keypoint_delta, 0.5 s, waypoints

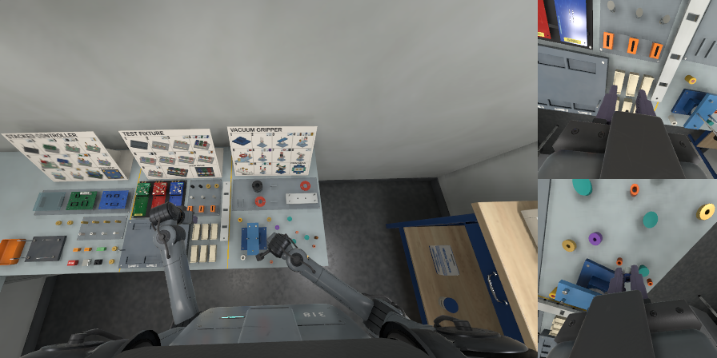R 37 905 -26, -1 100 0, 67 0 -74, 15. L -353 822 77, 0 100 0, 100 0 3, 36. Base. Camera 980, 0 95 31, 100 0 0

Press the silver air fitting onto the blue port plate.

R410466567511500496495499504 L500500500 B500500500
